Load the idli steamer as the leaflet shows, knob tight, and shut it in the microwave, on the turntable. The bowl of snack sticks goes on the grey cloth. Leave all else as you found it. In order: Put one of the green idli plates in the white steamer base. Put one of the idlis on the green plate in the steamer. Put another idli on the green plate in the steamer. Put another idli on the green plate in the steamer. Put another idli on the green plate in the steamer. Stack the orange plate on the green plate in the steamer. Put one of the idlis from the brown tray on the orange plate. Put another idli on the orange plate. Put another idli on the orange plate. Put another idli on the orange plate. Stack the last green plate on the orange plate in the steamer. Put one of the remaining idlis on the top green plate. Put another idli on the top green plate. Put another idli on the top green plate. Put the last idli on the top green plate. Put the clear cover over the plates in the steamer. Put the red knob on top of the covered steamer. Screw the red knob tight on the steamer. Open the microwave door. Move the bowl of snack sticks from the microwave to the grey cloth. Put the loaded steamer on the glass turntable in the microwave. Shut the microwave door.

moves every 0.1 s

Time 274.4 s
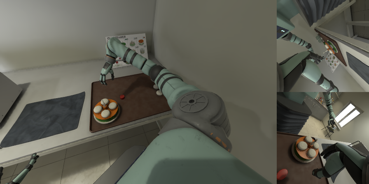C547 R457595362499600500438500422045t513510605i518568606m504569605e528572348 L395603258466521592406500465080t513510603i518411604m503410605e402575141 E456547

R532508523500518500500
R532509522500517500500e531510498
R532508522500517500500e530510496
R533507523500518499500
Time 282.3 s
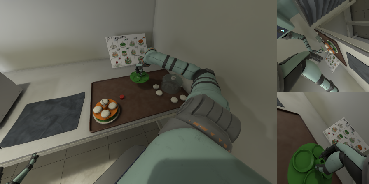C547 R501604392500600500444500583016t513525604i518553605m504554605e579570336 L395603259466521592406500465080t513510603i518411604m503410605e401576141 E456547

R460479467
R461480466e479501512
R462483463500499500500e475503512
R463486460
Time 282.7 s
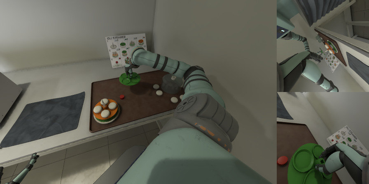C547 R483597376500600500444500583016t513525604i518553605m504554605e570570342 L395603258466521592406500465080t513510603i518411604m503410605e401576141 E456547

R465489460
R467492460499499501500
R468495458
R469497456500499500500
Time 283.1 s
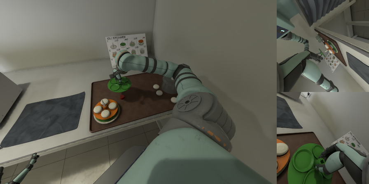C547 R468595358500600500443500582016t513525604i518553605m504554605e556570347 L395603259466521592406500465080t513510603i518411604m503410605e401576141 E456547

R469498456500499500500e459505506
R469498456e455504504
R470499456t499512496e456500503
R473500457499499500500e456498500
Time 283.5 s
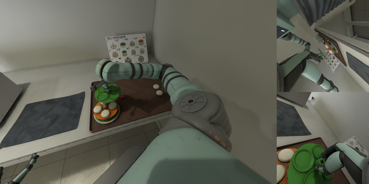C547 R454595339500600500442500582016t513525604i518553605m504554605e537571349 L395603258466521592406500465080t513510603i518411604m503410605e401575141 E456547

R478499464
R483498473
R492499486
R500500496
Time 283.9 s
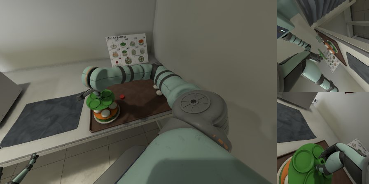C547 R448595330500600499442500581016t512525604i518553605m504555605e525569349 L395603258466521592406500465080t513510603i518411604m503410605e402575141 E456547

hold
R502499501
hold
hold
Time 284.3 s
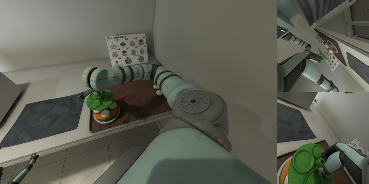C547 R448595330500600499442501581016t512525604i518553605m504555605e524569348 L395602258466521592406500465080t513510603i518411604m503410605e401575141 E456547

Rt501512497m500494498
hold
R502499500
R503499501
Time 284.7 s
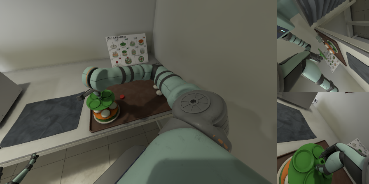C547 R448595330500600499442501581016t512525604i518553605m503555605e525569348 L395602258466521592406500465080t513510603i518411604m503410605e402575141 E456547

hold
R502499500
hold
hold
R501499499501498500500
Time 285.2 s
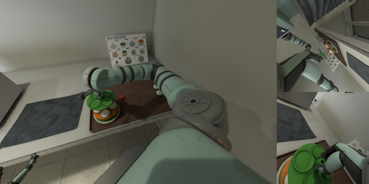C547 R448596330500600499442501581016t512525604i518553605m503555605e525570348 L395602258466521592406500465080t513510603i518411604m503410605e401575141 E456547

R502499499501496500500
R503500500501495499500
R503501500502495499500
R502502500501496500500
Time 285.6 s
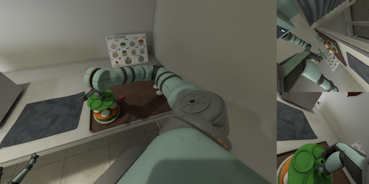C547 R449596330501600501436500577016t512525604i518553605m503555605e526571348 L395602258466521592406500465080t513510603i518411604m503410605e401575141 E456547

R501503500500498500500
R501504500
R502505499
R502504499
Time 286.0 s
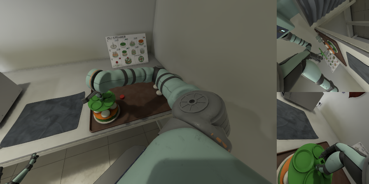C547 R449599330501600501435500576016t512525604i518553605m503555605e527573348 L395602258466521592406500465080t513510603i518411604m503410605e401575141 E456547

R501504500
R502504500
R502504500
R501504500e501508497
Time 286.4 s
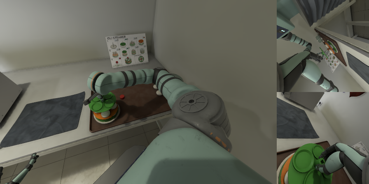C547 R449601330501600501435500576016t512525604i518553605m503555605e528575347 L395602258466521592406500465080t513510603i518411604m503410605e401575141 E456547

R501504500
R502504500
R502505500
R501505500
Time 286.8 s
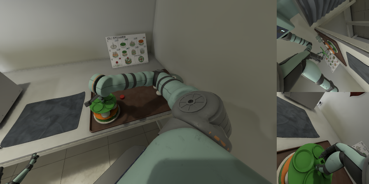C547 R449604330501600501435500576016t512525604i518553605m503555605e528578346 L395603258466521592406500465080t513510603i518411604m503410605e401576141 E456547

R501504500
R502504500
R502504500
R502503500
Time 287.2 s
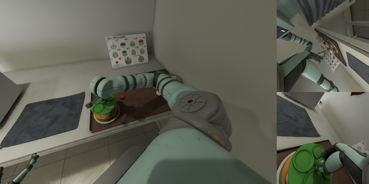C547 R449606330501600501435500576016t512525604i518553605m503555605e529580346 L395603258466521592406500465080t513510603i518411604m503410605e401576141 E456547

hold
hold
R502499500
hold
hold
R502499500
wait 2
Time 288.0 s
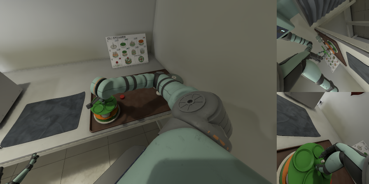C547 R449607330501600501435500576016t513525604i518553605m503555605e529580345 L395603258466521592406500465080t513510603i518411604m503410605e402576141 E456547

R502506500
R502512499
R502511499
R502507500t501509498i499495499m501495498
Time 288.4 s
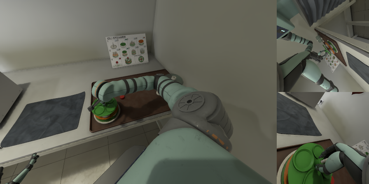C547 R449612330501600501435500576016t513525604i518553605m503555605e530583344 L395603258466521592406500465080t513510603i518411604m503410605e402576141 E456547

R502504500t500503499i500498499m500498499
R502501500t500499500i500501500m500501500
Rt499499500
R502499500t500498500i500502500m500502500
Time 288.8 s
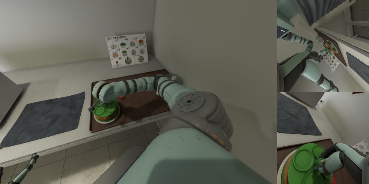C547 R449613330501600501435500576019t513523604i518555605m503556606e530584344 L395603258466521592406500465080t513510603i518411604m503410605e402576141 E456547

Rt500498500i500502500m500503500
Rt500494500i500506500m500506500
Rt500491500i500511500m500509500
Ri500509500
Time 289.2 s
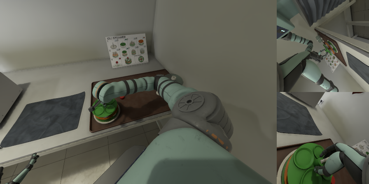C547 R449613330501600501435500576034t513517605i518563605m503563606e530584344 L395603258466521592406500465080t513510603i518411604m503410605e401576141 E456547

hold
Ri500501500
hold
Rt500499500
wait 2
R501498500
R502493499
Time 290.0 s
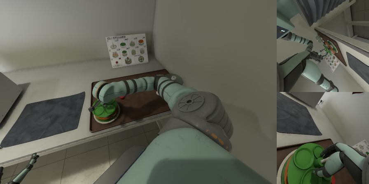C547 R449613330501600501435500576040t513513604i518566605m503566605e530584344 L395603259466521592406500465080t513510603i518411604m503410605e401576141 E456547

R503486498
R502479499
R504476502500502500500
R512479508501505499500
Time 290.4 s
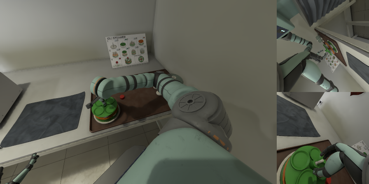C547 R450605330501600501436499577040t513513604i518566605m503566605e529579346 L395603259466521592406500465080t513510603i518411604m503410605e401576141 E456547

R522485513501507499500t500497500i499503500m500502500
R533494519500509499500t500492500i499508500m500508500
R542502525500510499500t500491500i500509500m500509500e542496502
R546506527501511499500
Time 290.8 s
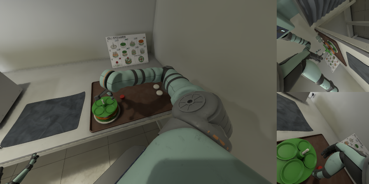C547 R463602339502600502446500584053t513507605i518572605m503572606e542574348 L395603258466521592406500465080t513510603i518411604m503410605e402575141 E456547

R547507528501512499500
R546506528500512499500i500501500
R545506526500512498500
R545506524501512498500
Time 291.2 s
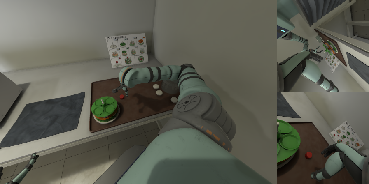C547 R483606351504600501463500593059t513504604i518575605m503575605e563568345 L395602258466521592406500465080t513510603i518411604m503410605e401575141 E456547

R546505524501512498500
R547506523501512498500e539478484
R548508521501512499500e536477481
R548511519500512499500e530470482
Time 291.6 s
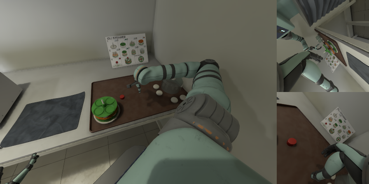C547 R501609360506600502478500598059t513504604i518575605m503575605e581558338 L395603259466521592406500465080t513510603i518411604m503410605e401575141 E456547

R548514517500512498500e525469483
R549518517500512498500e518468484
R549517518501512498500
R549519516500512498500
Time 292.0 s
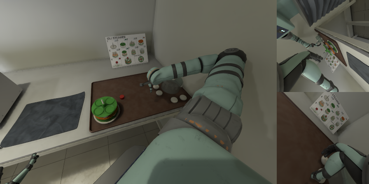C547 R525617369508600500499500600059t513504604i518575605m503575605e589543331 L395603259466521592406500465080t513510603i518411604m503410605e401576141 E456547

R547518514500511499500
R539515512500510499500
R529512509500508499500
R515507504
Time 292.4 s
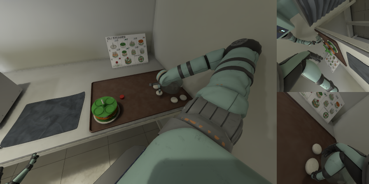C547 R543625374509600499513500599059t513504604i518575605m503575605e590536328 L395603259466521592406500465080t513510603i518411604m503410605e401576141 E456547

R504503500
R500500499501501499500
hold
R499498500500500500500
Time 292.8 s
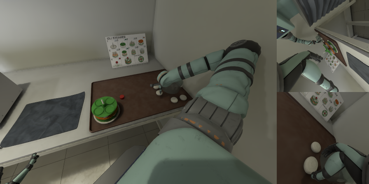C547 R544626374510599499515499599059t513504604i518575605m503575605e590537328 L395603259466521592406500465080t513510603i518411604m503410605e401576141 E456547

hold
hold
hold
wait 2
R499498499
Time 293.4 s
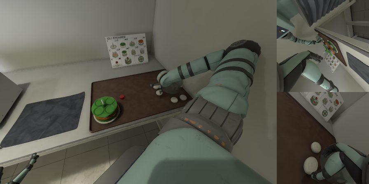C547 R543626375510599499515500599059t513504604i518575605m503575605e590537328 L395603259466521592406500465080t513510603i518411604m503410605e401576141 E456547

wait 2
R500499499
hold
R499505499
R499516498
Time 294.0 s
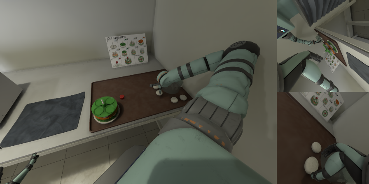C547 R543627374510599499515500599059t513504604i518575605m503575605e591539328 L395603259466521592406500465080t513510603i518411604m503410605e401576141 E456547

R499521498
R499519498
R500511498
R500503498
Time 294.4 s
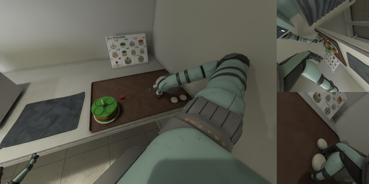C547 R543635374510599499515500599059t513504604i518575605m503575605e592549329 L395603258466521592406500465080t513510603i518411604m503410605e401575141 E456547

hold
hold
Rt500506500i500494500m500494500
R500499500t500511500i500489500m500489500
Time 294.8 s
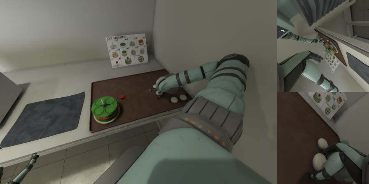C547 R543635373510599499515500599057t513505604i518574605m503574606e592549329 L395603259466521592406500465080t513510603i518411604m503410605e401576141 E456547

Rt500504500i500498500m500499500
Rt500508500i500495500m500498500
Rt501512499i500493499m500498499
hold
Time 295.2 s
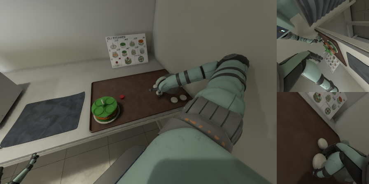C547 R543635374510599499515500599045t513511605i518569605m503569605e592549329 L395603259466521592406500465080t513510603i518411604m503410605e401576141 E456547

Rt501512498i499491499m500495499
Rt501512498
Ri500491499
hold
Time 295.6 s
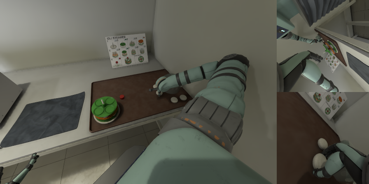C547 R543635374510599499515500599044t513512604i518568605m503568605e592549329 L395603259466521592406500465080t513510603i518411604m503410605e401576141 E456547

hold
R499489499
R495479498500499500500
R483475494499495500500
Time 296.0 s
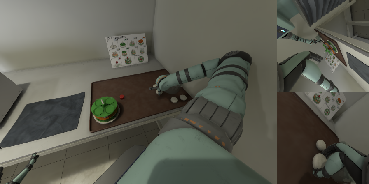C547 R542631373510599499514499599044t513512604i518568605m503568605e591545329 L395603258466521592406500465080t513510603i518411604m503410605e401575141 E456547

R470475489499490500500
R460477488500487500500
R455480488500486500500
R453481488500485500500
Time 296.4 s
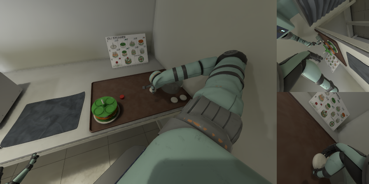C547 R528622369510599500499500600044t513512604i518568605m503568605e589548331 L395603259466521592406500465080t513510603i518411604m503410605e401576141 E456547

R452481488500485500500
R452482486500485501500
R452484485500484501500
R453487484500484500500
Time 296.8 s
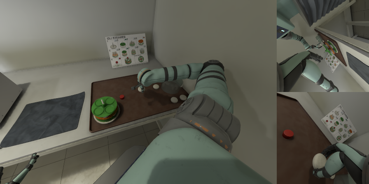C547 R504614363510599503472500596044t513512604i518568605m503568605e580561338 L395603259466521592406500465080t513510603i518411604m503410605e401575141 E456547

R455490484500485500500
R455491482500485501500
R454491480500485501500
R455492477499485501500
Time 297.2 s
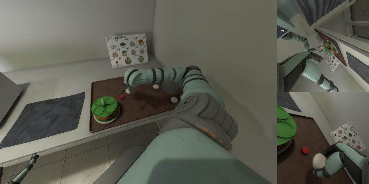C547 R486611356509599505453500588044t513512604i518568605m503568605e565571344 L395603259466521592406500465080t513510603i518411604m503410605e401575141 E456547

R457493475499485501500
R457494475500485501500
R456494475500485501500
R462494478500487500500
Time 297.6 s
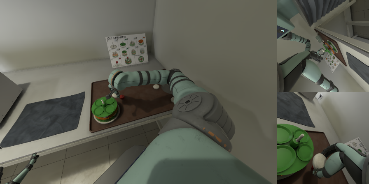C547 R463608344508599507432500573044t513512604i518568605m503568605e546577347 L395603259466521592406500465080t513510603i518411604m503410605e401575141 E456547

R472496483500490500500
R484497490500494501500
R495498495
hold
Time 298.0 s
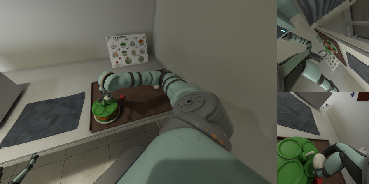C547 R454607340507599508425500566044t513512604i518568605m503568605e538579347 L395603258466521592406500465080t513510603i518411604m503410605e402575141 E456547

hold
hold
hold
hold
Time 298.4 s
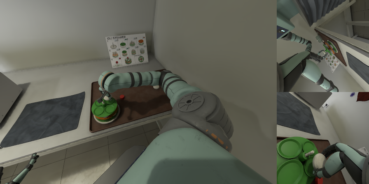C547 R454607340507599508425500566044t513512604i518568605m503568605e538579346 L395603259466521592406500465080t513510603i518411604m503410605e401576141 E456547

hold
R502498500
R503498500
hold
